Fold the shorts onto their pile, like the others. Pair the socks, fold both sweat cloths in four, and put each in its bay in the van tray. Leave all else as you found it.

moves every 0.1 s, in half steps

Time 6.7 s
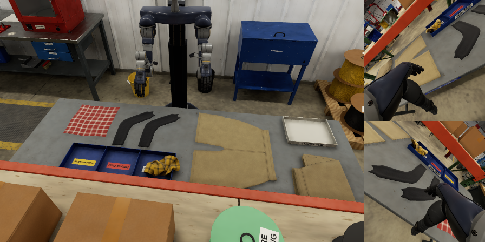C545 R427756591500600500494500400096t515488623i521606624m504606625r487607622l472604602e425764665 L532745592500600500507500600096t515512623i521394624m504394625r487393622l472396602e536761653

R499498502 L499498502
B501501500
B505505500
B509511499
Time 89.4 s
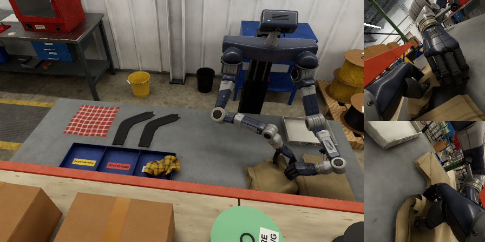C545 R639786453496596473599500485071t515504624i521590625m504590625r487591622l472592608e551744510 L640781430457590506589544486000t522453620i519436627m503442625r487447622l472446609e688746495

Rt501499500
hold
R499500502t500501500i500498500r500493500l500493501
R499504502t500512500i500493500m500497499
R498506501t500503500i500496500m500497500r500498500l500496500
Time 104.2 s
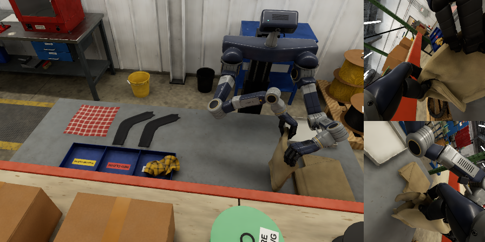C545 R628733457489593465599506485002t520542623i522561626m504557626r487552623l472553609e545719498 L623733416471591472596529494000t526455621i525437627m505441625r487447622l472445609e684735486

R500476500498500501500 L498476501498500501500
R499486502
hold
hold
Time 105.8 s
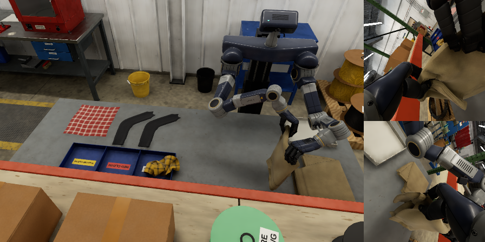C545 R628729457488592463599506485002t520542623i522561626m504557626r487552623l472553609e545717497 L623729416470591471595530494000t526454621i525437627m505441625r487447622l472445609e684733485

hold
hold
hold
hold
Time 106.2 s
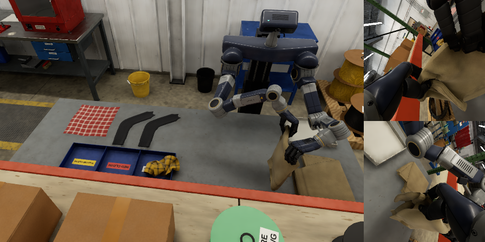C545 R628729457488592463599506485002t520542623i522561626m504557626r487552623l472553609e545717497 L623729416470591471595530494000t526454621i525437627m505441625r487447622l472445609e684733485

hold
hold
hold
hold
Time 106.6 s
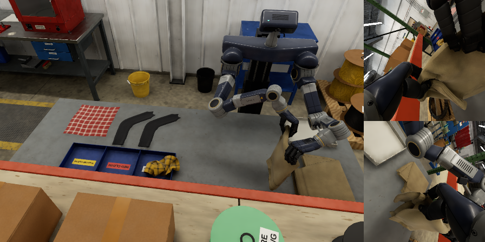C545 R628729457488592463599506485002t520542623i522561626m504557626r487552623l472553609e545717497 L623729416470591471595530494000t526454621i525437627m505441625r487447622l472445609e684733485

R501496504 L500498500
R500496506 L498496499
R500494508 L499494498e504490495
R499492510 L499492498
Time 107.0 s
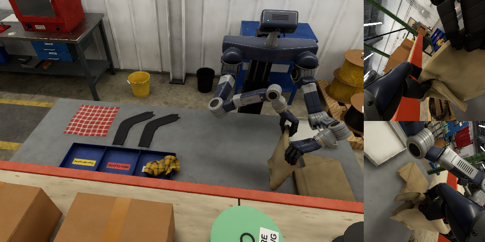C545 R628728458488592463599506485002t520542623i522561626m504557626r487552623l472553609e545717497 L623729415470591472595530493000t526454621i525437627m505441625r487447622l472445609e684732485

R500492513 L499492496
R500494513 L497492495
R501496511 L497492495
R503496511 L498492493
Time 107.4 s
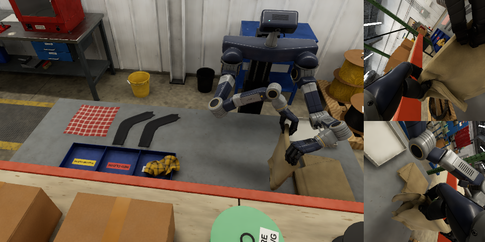C545 R628727459488592463599506484002t519542623i522560626m504557626r487553623l472553609e545716497 L622728414470591472595530493001t526455621i526437627m505441625r487447622l472445609e684730484

R502494513 L498492493
R502494515 L498492493
Rt502537478i497474488
R504498514 L499494496
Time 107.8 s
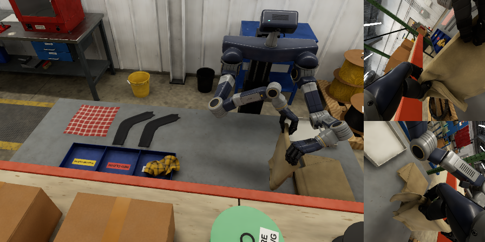C545 R628727459488592463599506484002t519541623i522560626m504557626r486554623l472553609e545716497 L622727414470591472595530493001t526455621i526437627m505441625r487447622l472445609e683729483

R504498514
Rm501486493r501496498
L499498496
hold
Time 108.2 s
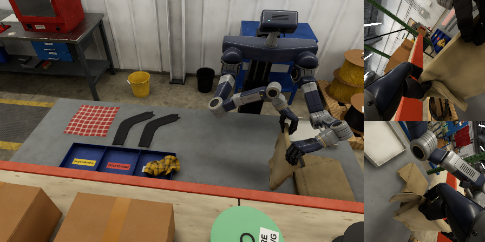C545 R628726459488592463598506484002t518541623i522559626m505557626r487554623l472553609e545716497 L622726413469591472595530493001t526455621i527437627m505441625r487447622l472445609e683728483

Rl500499500 L499498496
hold
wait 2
R505500512
R510506509 L506504495
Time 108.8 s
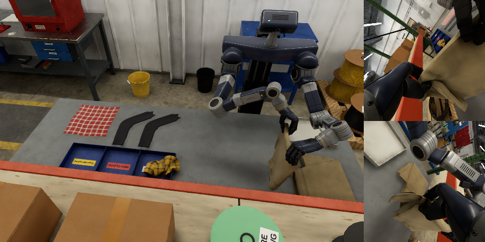C545 R628726459488592463598506484002t519541623i522559626m505557626r487554623l472552610e545716497 L622727413469591472595530493001t526455621i527437627m505441625r487447622l472445609e683728483

R515514504 L512512495
R522522502502498501500 L518520495
R525526501 L522524496
R527530500501498502500 L526528497
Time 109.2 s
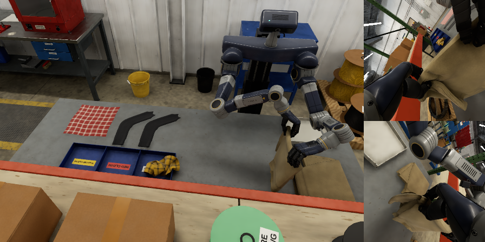C545 R632731458488592464599507484002t519541623i522559626m505557626r487554623l472552610e548718496 L626731413470591472595530493001t526455621i526437627m505441625r487447622l472445609e685731484

R527534500e518504497 L526530497i493528488
R529534500503500503500 L524532497499500502500
R527532501505500506500 L523532494499502502500
R526530505505498506500 L521532494498502501500
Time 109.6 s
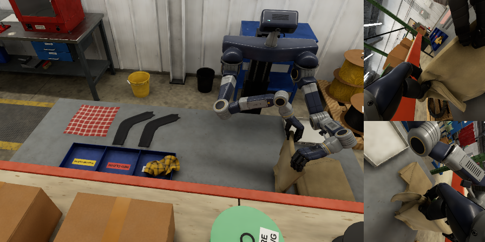C545 R637738457485593465598510485002t519541623i522559626m505557626r487553623l472552610e552719495 L631737412469591472595531492000t525454621i523436627m505442625r487447622l472445609e687734487

R521526506505498504500 L519526493498502501500
R517520507505498504500 L512520493m500512494
R512514508503498503500 L507512496
hold
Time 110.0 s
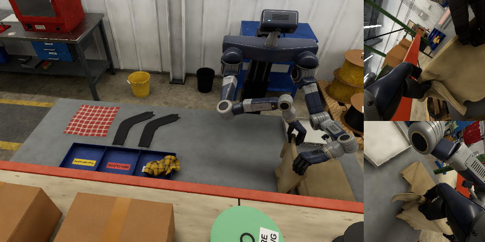C545 R641743456482593468598514486002t519541623i522559626m505557626r487553623l472552610e556719495 L635743411467590472595531490000t525454621i523436627m504442625r487447622l472445609e688735487

L501500498
R503500511
hold
hold
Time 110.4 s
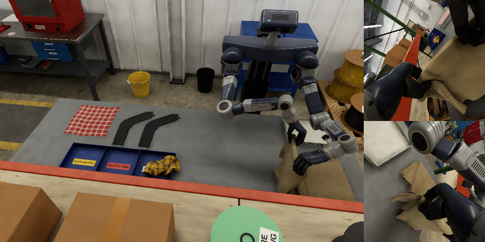C545 R641744456482593468598514486002t519541623i522559626m505557626r487553623l472552610e556719495 L635744411467590472595531490000t525454621i523436627m504442625r487447622l472445609e688735488

B501507500
B502519500
B503533500
B504544500
